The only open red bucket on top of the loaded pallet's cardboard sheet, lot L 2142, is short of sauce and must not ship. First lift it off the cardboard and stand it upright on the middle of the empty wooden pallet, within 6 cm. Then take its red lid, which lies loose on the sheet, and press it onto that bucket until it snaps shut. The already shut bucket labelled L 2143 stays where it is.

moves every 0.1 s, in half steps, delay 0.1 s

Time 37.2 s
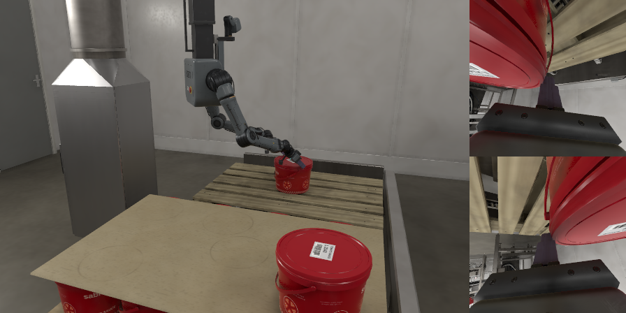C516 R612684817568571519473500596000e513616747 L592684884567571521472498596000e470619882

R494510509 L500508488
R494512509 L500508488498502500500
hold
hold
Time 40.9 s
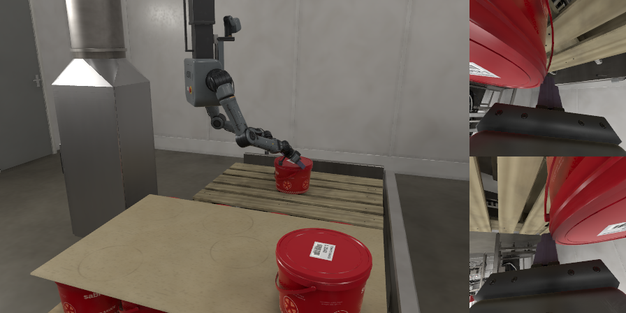C516 R612684817568571518473501596000e513616748 L593684884567571521472499596000e470619881

hold
hold
hold
R506496493 L500496508
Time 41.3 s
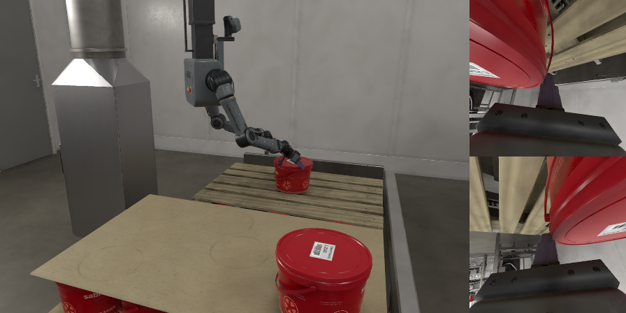C516 R611684817568571518473501596000e513616748 L592684884567571521472499596000e470619881

R509492475 L494492527
R507472467 L487474532
R495452474500500500540 L482452519500500500540
R478428477500500500540e486494448 L470428506500500500540
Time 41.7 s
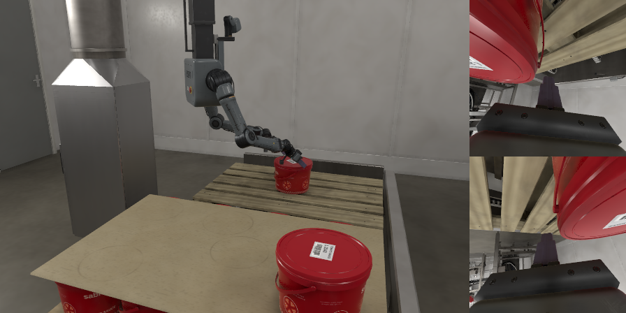C516 R612680812568571519473500596000e512616743 L591680889568571520472500596000e467620884

R462416478500500500540e478494438 L455416499500500500540
R449412477500500500540e471494441 L445412491500500500540
R445416479500500500540e470492447 L441416488500500500540
R453428482500500500540e476492458 L451428490500500500540
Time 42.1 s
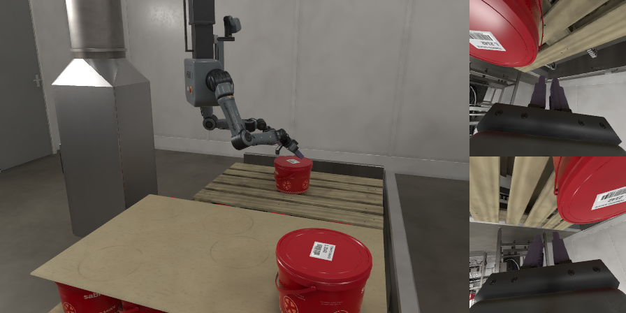C516 R603661807568571520472500596029e507615731 L580661888568571519473500596021e455622888

R466446489500500500540e481494472 L465446493500500500540
R483470494500500500540e491498486 L482470496500498500540
R496492497500500500529e499500496 L496492499500500500538
L502500500500500500500
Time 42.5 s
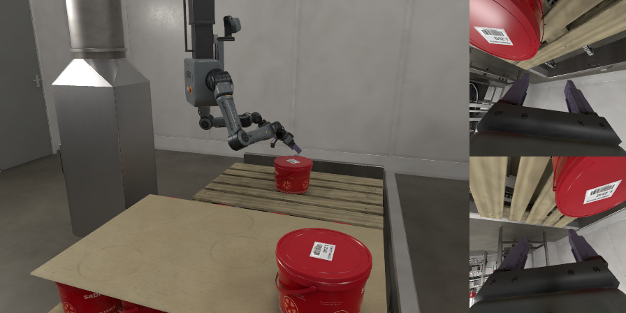C516 R597651805568571520472500596094e502613724 L573651887568571519473500596085e449622892

hold
hold
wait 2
R500498502
hold
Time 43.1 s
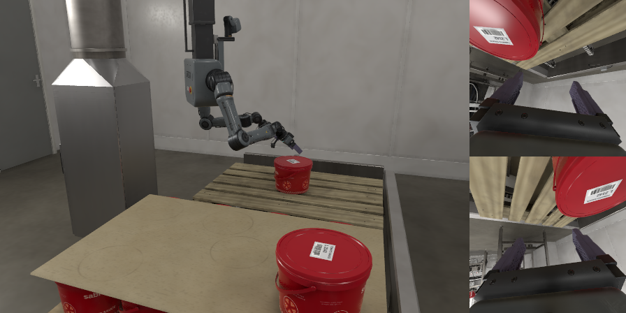C516 R597651805568571520472500596094e502613724 L574651887568571519472500596094e449622892

R500500502
hold
hold
hold
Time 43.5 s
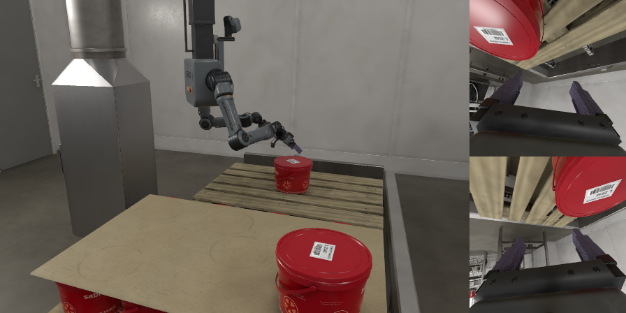C516 R597651805568570520472500596094e503613724 L574651887568571519472500596094e449622892

hold
hold
hold
hold
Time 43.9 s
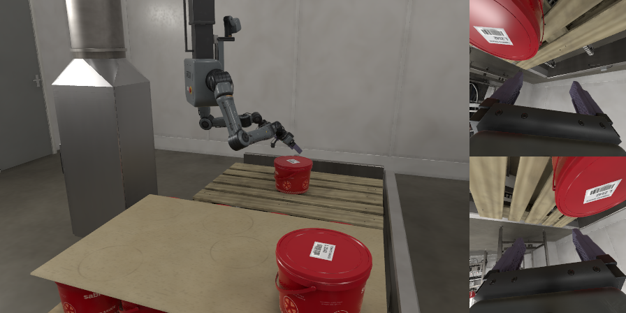C516 R597651805568570520472500596094e503613724 L574651887568571519472500596094e449622892

done
